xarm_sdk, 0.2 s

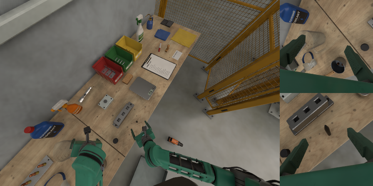R 271 -15 1009, 65 15 -75, 21 -98 -1, 104. L 280 284 1158, 30 47 -83, -29 -79 -55, 104. Base. Camera 254 -16 1728, 35 -10 -93, -29 -96 0
right.set_servo_cartesian([271.1, -15.1, 1008.8, -179.5, -41.5, 12.0])
right.set_gripper_position(850)
left.set_servo_cartesian([280.4, 283.9, 1157.8, -146.6, -5.7, -23.8])
left.set_gripper_position(850)
base.move(0.0, 0.0, 0.0)

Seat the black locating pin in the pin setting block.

right.set_servo_cartesian([274.3, -15.6, 1002.6, -180.1, -42.4, 12.9])
left.set_servo_cartesian([280.2, 283.2, 1157.2, -146.7, -5.6, -23.8])
